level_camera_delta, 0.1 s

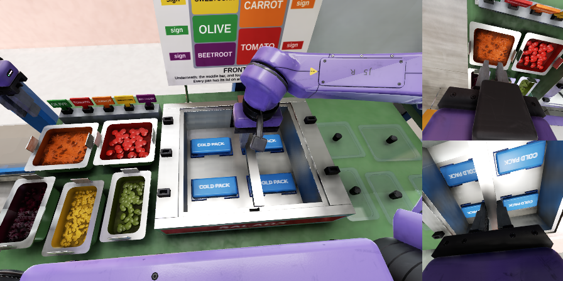R 98 428 265, 1 100 0, -100 1 -4, 21. L -449 367 318, 0 100 0, 100 0 8, 18. Base. Head -4 58. Camera 1359, 0 85 53, 100 0 0

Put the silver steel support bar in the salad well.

R494520499500497501486 L501500500 B500500500 E500500
